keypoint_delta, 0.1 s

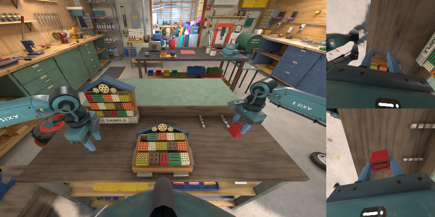R 358 415 361, 1 100 1, -23 0 97, 47. L -271 396 263, 0 100 0, 0 0 100, 39. Base. Head 0 40. Camera 586, 0 64 77, 100 0 0

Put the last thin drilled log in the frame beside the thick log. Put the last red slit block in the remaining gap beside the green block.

R446499501495500509502500491 L500500500 B500500500
